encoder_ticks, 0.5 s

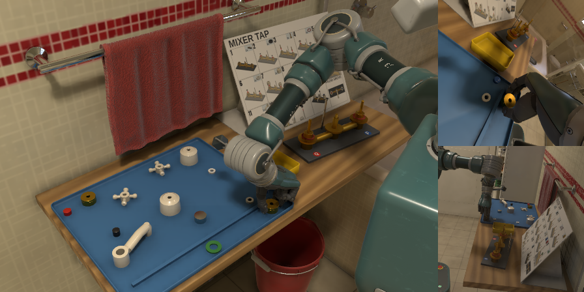R joints 98 37 -124 122 -96 99 7, 378 -188 20, 0 0 -100, -21 -98 0, 28, tips 15 24 124, 24 67 125, 6 67 125, -10 42 56, -22 42 51. Torso joints 632. Base. Camera 49 486 698, 48 -67 -57, -81 -58 1
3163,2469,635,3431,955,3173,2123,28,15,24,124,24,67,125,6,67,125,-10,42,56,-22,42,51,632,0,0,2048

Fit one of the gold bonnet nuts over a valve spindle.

3234,2494,652,3471,1004,3205,2097,13,16,36,122,23,60,124,6,60,123,-10,42,56,-21,41,51,631,0,0,2048
